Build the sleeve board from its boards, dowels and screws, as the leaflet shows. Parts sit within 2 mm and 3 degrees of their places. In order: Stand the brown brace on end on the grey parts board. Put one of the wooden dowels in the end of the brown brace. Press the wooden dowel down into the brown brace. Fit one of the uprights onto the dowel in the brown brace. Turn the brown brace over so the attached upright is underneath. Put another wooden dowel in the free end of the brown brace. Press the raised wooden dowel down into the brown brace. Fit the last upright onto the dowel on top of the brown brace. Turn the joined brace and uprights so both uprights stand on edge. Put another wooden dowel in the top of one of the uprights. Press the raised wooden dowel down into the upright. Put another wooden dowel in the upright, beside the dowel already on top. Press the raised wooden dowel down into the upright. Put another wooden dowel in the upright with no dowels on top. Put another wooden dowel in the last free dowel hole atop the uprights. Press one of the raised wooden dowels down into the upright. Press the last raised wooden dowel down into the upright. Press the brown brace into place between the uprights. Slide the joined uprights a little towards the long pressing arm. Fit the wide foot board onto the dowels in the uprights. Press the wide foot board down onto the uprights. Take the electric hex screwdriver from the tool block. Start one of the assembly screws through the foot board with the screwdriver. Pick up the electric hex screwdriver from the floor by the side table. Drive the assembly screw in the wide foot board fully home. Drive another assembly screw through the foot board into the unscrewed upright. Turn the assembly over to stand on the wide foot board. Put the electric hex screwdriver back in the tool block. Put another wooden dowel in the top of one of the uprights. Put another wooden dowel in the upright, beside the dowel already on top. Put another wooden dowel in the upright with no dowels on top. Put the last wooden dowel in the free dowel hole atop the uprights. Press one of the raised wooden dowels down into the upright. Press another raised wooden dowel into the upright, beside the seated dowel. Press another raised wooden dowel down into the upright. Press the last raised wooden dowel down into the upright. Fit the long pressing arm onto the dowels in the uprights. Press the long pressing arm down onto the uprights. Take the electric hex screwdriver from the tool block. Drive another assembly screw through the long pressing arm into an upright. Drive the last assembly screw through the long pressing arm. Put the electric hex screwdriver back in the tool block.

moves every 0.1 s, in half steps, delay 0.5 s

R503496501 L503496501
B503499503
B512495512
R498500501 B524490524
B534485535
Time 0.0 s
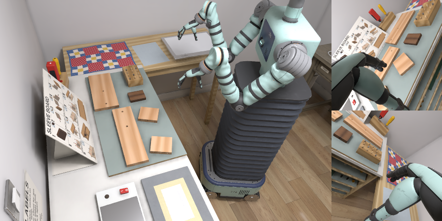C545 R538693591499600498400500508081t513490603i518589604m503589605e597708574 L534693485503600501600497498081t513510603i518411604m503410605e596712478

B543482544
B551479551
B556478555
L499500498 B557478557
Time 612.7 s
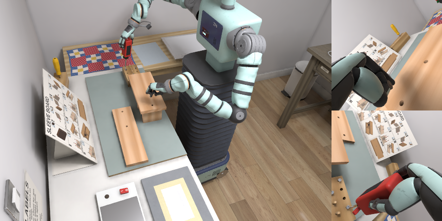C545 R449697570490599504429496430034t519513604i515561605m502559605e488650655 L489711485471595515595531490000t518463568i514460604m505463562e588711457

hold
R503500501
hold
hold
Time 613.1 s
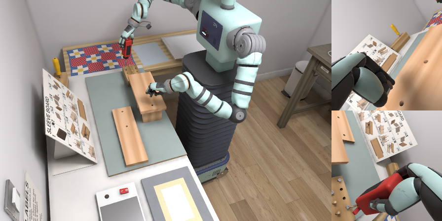C545 R449697570490599504429496430034t519513604i515561605m502559605e488650655 L489711485471595515595531490000t518463568i514460604m505463562e589711457

hold
hold
hold
R502502499
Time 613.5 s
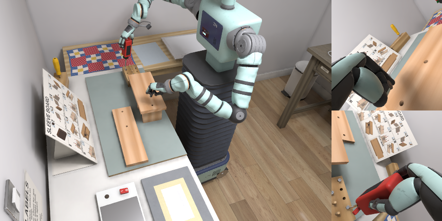C545 R449697570490599504429496430034t518513604i515561605m502559605e488650655 L489711485471595515595531490000t518463568i514460604m505463562e589711457

hold
R501500502
hold
hold
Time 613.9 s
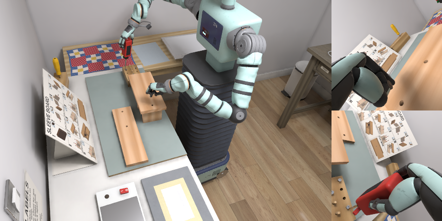C545 R449697570490599504429496430034t518513604i515561605m502559605e488650655 L489711485471595515595531490000t518463568i514460604m505463562e588711457

hold
hold
hold
hold
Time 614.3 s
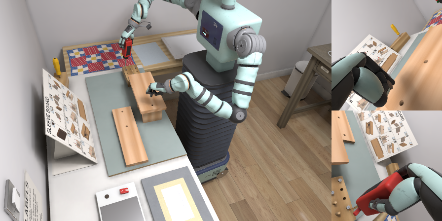C545 R449697570490599504429496430034t518513604i515561605m502559605e488651655 L489711485471594515595531490000t518463568i514460604m505463562e588711457

hold
R503498501
R503496501
hold
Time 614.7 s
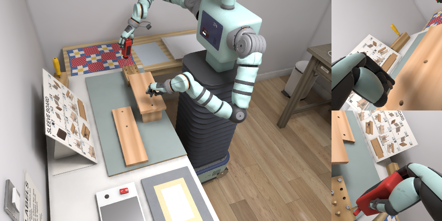C545 R449697570490599504429496430034t518513604i515561605m502559605e488651655 L489711485471595515595531490000t518463568i514460604m505463562e588711457

hold
hold
hold
R502494499
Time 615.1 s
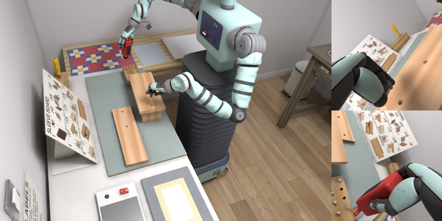C545 R449697570491599504429496430034t519513604i515561605m502559605e488650655 L489711485471595515595531490000t518463568i514460604m505463562e588711457

hold
hold
R504496500
hold
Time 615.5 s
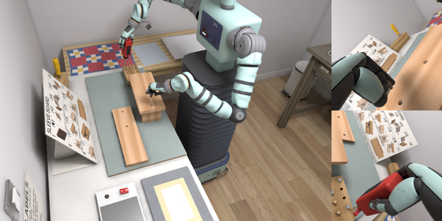C545 R449697570491599504429496430034t519513604i515561605m502559605e488650655 L489711485471595515595531490000t518463568i514460604m505463562e588711457

R503496501
hold
hold
hold
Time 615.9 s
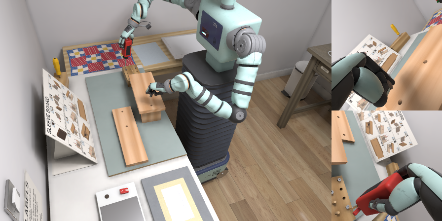C545 R449697570491599504429496430034t519513604i515561605m502559605e488650655 L489711485471595515595531490000t518463568i514460604m505463562e589711457

hold
hold
hold
hold
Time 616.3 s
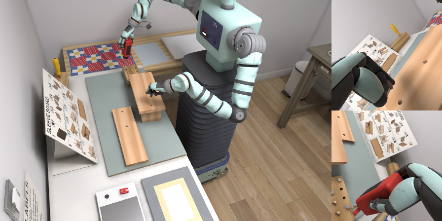C545 R449697570491599504429496430034t519513604i515561605m502559605e488650656 L489711485471595515595531490000t518463568i514460604m505463562e589711457

hold
hold
R503494501
hold
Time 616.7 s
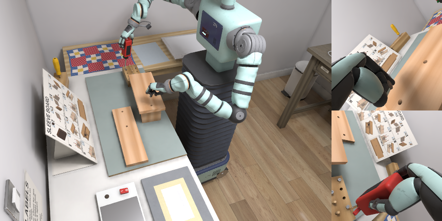C545 R449697570491599504429496430034t519513604i515561605m502559605e488650656 L489711485471595515595531490000t518463568i514460604m505463562e589711457

hold
hold
hold
hold
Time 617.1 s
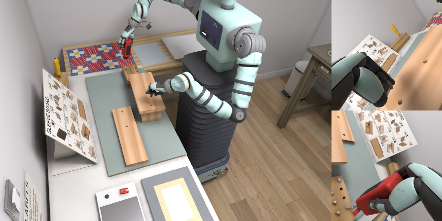C545 R449697570491599504429496430034t519513604i515561605m502559605e488650656 L489711485471595515595531490000t518463568i514460604m505463562e589711457

hold
hold
hold
hold
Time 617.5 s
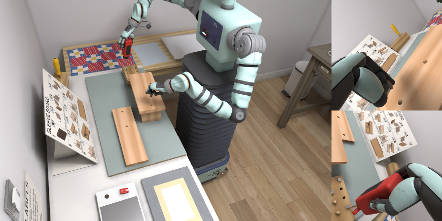C545 R449697570491599504429496430034t519513604i515561605m502559605e488650656 L489711485471595515595531490000t518463568i514460604m505463562e589711457

hold
R503496498
hold
hold
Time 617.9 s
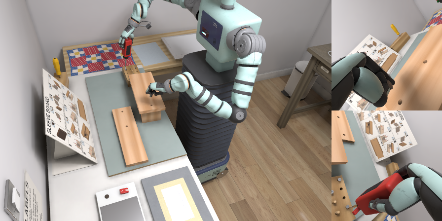C545 R449697570491599504429496430034t519513604i515561605m502559605e488650656 L489711485471595515595531490000t518463568i514460604m505463562e589711457

R503496501
hold
hold
R502494499
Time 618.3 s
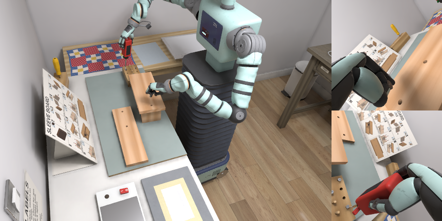C545 R449697570491599504429496430034t519513604i515561605m502559605e488650656 L489711485471595515595531490000t518463568i514460604m505463562e589711457

R502492499
R504490500
R504490500
R504490500
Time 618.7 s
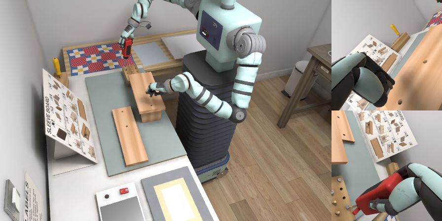C545 R449697570491599504429496430034t519513604i515561605m502559605e488650656 L489711485471595515595531490000t518463568i514460604m505463562e589711457

hold
R503492498
R502490499
hold
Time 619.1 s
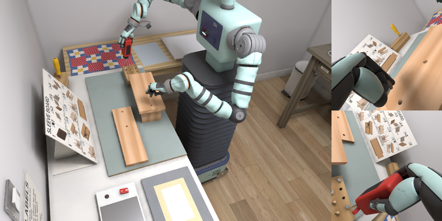C545 R449696570491599504429496430034t519513604i515561605m502559605e488650656 L489711485471595515595531490000t518463568i514460604m505463562e589711457

R504492500
R504490500
hold
R503492498
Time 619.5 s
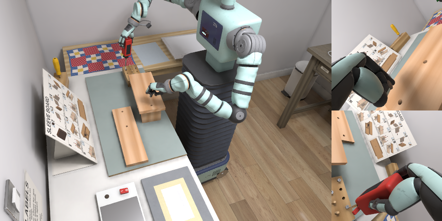C545 R449695570491599504429496430034t519513604i515561605m502559605e488649656 L489711485471595515595531490000t518463568i514460604m505463562e589711457

R503490498
hold
R503490501
hold
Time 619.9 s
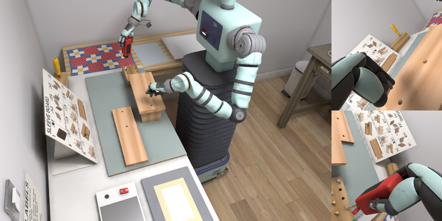C545 R449694570491599504429496430034t519513604i515561605m502559605e488649656 L489711485471595515595531490000t518463568i514460604m505463562e589711457

R504492500
R503490498
hold
R504492500
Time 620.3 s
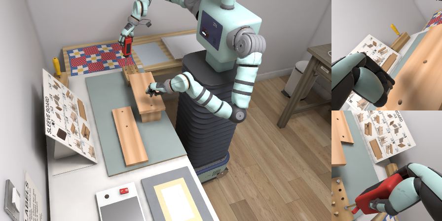C545 R449694570491600504429496430034t519513604i515561605m502559605e488648656 L489711485471595515595531490000t518463568i514460604m505463562e589711457

R504492500
R503490501
hold
hold
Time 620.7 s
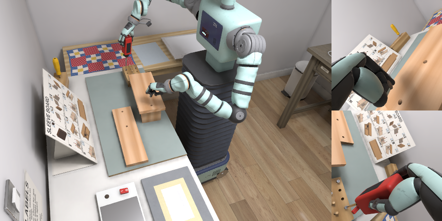C545 R449693570491599504429496430034t519513604i515561605m502559605e488648655 L489711485471595515595531490000t518463568i514460604m505463562e589711457

hold
hold
hold
hold
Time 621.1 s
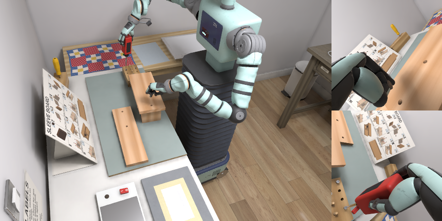C545 R449692570491599504429496430034t519513604i515561605m502559605e488647656 L489711485471595515595531490000t518463568i514460604m505463562e589711457

R502494499
hold
hold
hold
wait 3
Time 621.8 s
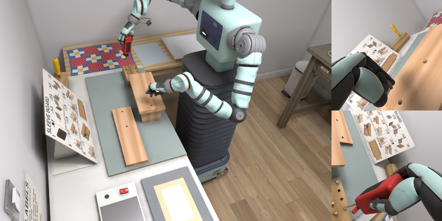C545 R449692570491599504429496430034t519513604i515561605m502559605e488647656 L489711485471595515595531490000t518463568i514460604m505463562e589711457

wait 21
R503492501
R504490500
R504488500
R504488500
R504488500
R503486498
R503486498
R503488498
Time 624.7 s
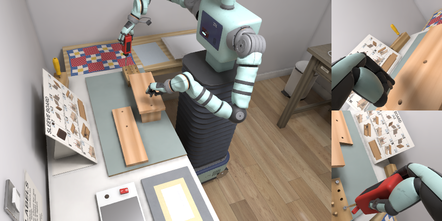C545 R449691570491600504429496430034t519513604i515561605m502559605e488647656 L489711485471595515595531490000t518463568i514460604m505463562e589711457

R504488500
R504488500
R503488498
R502486499
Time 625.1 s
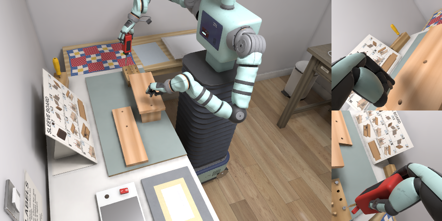C545 R449689570491599504429496430034t519513604i515561605m502559605e488646656 L489711485471595515595531490000t518463568i514460604m505463562e589711457

hold
hold
R504494500
hold
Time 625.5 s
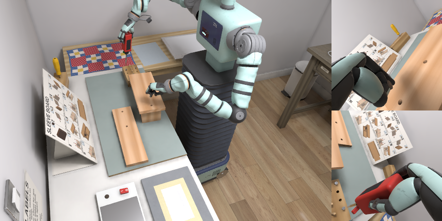C545 R449687570491600504429496430034t519513604i515561605m502559605e488645655 L489711485471595515595531490000t518463568i514460604m505463562e589711457

hold
hold
hold
hold
hold
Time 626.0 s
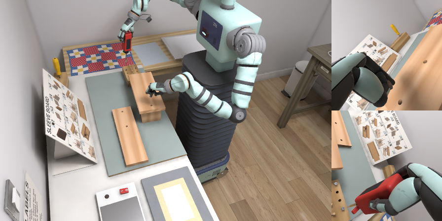C545 R450687570491599504429496430034t519513604i515561605m502559605e488645655 L489711485471595515595531490000t518463568i514460604m505463562e589711457

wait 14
R502496499
R502498499
R499500503499500498500
R498502504498500497500
R497502502498500497500
R495504503498500497500
R491504505497500495500
R493504504497500495500
R494506501500500496500
